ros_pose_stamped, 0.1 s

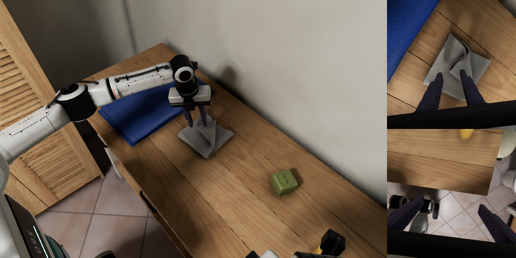R 407 -332 233, 0 0 -100, 0 -100 0, 128. L 676 194 74, 16 -6 -98, 69 -70 16, 40. Camera 280 -288 813, 39 49 -78, 77 -64 -2
right_pose: {position: {x: 0.4066, y: -0.3315, z: 0.2332}, orientation: {x: -1.000, y: 0.000, z: 0.000, w: 0.000}}
right_gripper: {position: 0.1280}
left_pose: {position: {x: 0.6765, y: 0.1940, z: 0.0743}, orientation: {x: 0.921, y: 0.380, z: 0.063, w: 0.060}}
left_gripper: {position: 0.0399}

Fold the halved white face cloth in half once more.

right_pose: {position: {x: 0.4069, y: -0.3315, z: 0.2331}, orientation: {x: -1.000, y: 0.000, z: 0.000, w: 0.000}}
left_pose: {position: {x: 0.6822, y: 0.1921, z: 0.0532}, orientation: {x: 0.922, y: 0.376, z: 0.078, w: 0.056}}
